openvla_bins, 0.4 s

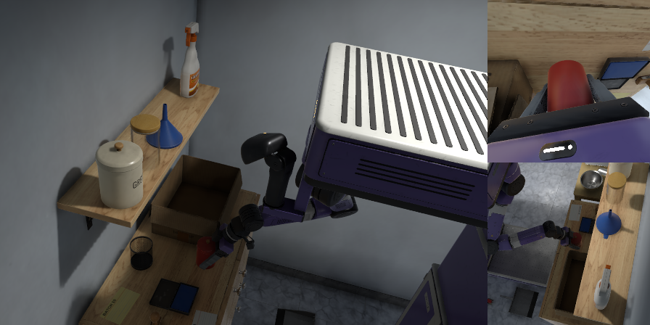R -147 350 1489, -66 62 43, 3 60 -80, 72. Camera 2066, 13 -79 -59

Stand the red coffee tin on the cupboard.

122 148 144 128 128 128 144
